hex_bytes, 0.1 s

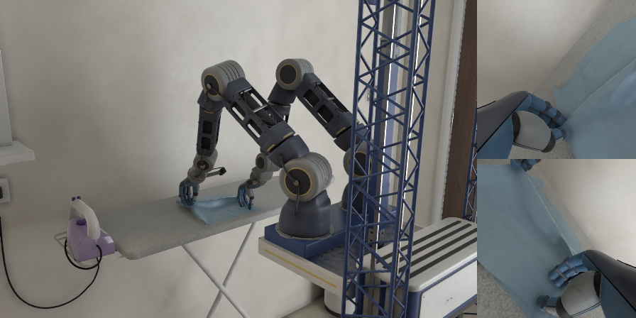R 26 606 1629, 0 100 0, -66 0 75, 26, tips 12 21 104, 17 59 105, 3 59 105, -10 60 102. L -175 573 1574, 0 100 0, 68 0 -73, 0, tips 13 -36 102, 17 -48 104, 3 -46 105, -10 -44 102. Camera 1498, 0 25 97, 100 0 0

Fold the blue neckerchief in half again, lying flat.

80F7DA800800800800AA7800800800800800800800800800800800800800800800800800800FFF800800800800800800800800800800800800
